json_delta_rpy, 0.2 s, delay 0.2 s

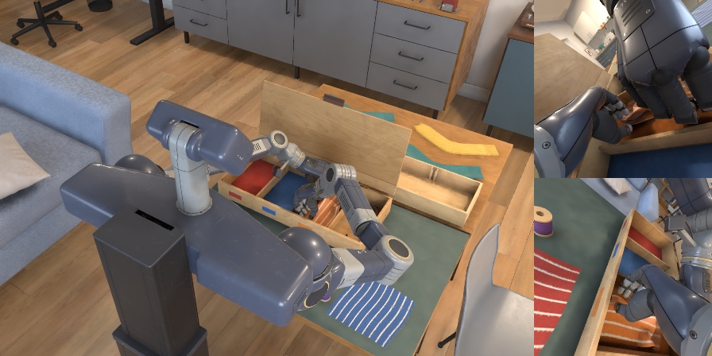R 538 5 35, 0 -7 -100, 19 98 -7, 17, tips 15 31 124, 21 63 126, 4 63 125, -13 62 122, -28 63 110. L 664 6 35, 15 -30 -94, -23 92 -33, 17, tips 15 -31 125, 21 -63 126, 4 -64 126, -12 -62 122, -28 -64 109. Base. Camera -506 -506 1207, 64 40 -66, 53 -85 0

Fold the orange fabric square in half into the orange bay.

{"right": {"position": {"x": -1.2, "y": 1.5, "z": 16.9}, "grip": 0.28, "thumb": {"thumb_x": 0.0, "thumb_y": -2.4, "thumb_z": -0.1}, "index": {"index_x": 0.0, "index_y": 3.3, "index_z": 0.0}, "middle": {"middle_x": 0.0, "middle_y": 3.4, "middle_z": 0.0}, "ring": {"ring_x": 0.0, "ring_y": 4.0, "ring_z": 0.0}, "little": {"little_x": 0.0, "little_y": 2.2, "little_z": -0.1}}, "left": {"position": {"x": -2.4, "y": 6.3, "z": 17.2}, "grip": 0.28, "thumb": {"thumb_x": 0.1, "thumb_y": 3.3, "thumb_z": 0.0}, "index": {"index_x": 0.0, "index_y": -3.1, "index_z": 0.0}, "middle": {"middle_x": 0.0, "middle_y": -2.9, "middle_z": 0.0}, "ring": {"ring_x": 0.0, "ring_y": -1.8, "ring_z": 0.0}, "little": {"little_x": 0.5, "little_y": -2.6, "little_z": 0.0}}}
